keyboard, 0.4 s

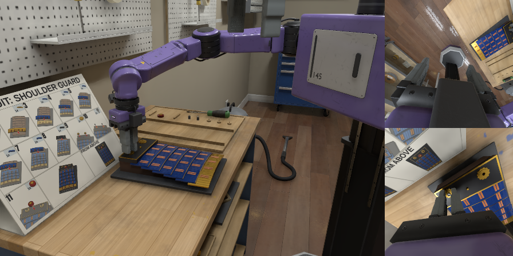R -183 384 830, -1 100 -1, 64 2 76, 15. L 95 28 522, 0 100 0, -36 0 93, 94. Base. Camera 462, 0 36 93, 100 -1 0

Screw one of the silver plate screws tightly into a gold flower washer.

R> r1 q26 j1
